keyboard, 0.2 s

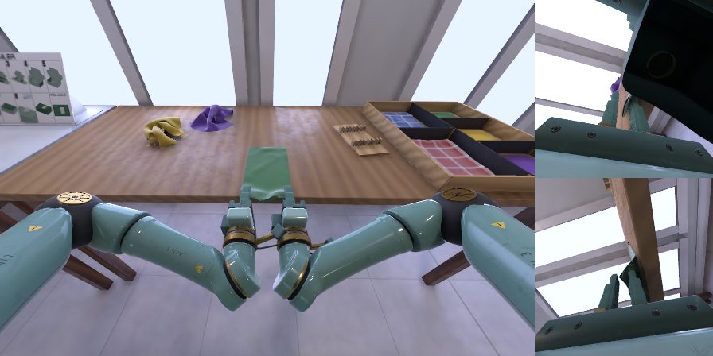R 54 348 323, 0 4 100, -5 100 -4, 18. L -54 350 325, 0 4 100, 5 100 -4, 18. Base. Head 0 42. Camera 384, 0 67 74, 100 0 0

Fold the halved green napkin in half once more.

R> r1 s1 x3 L> x2
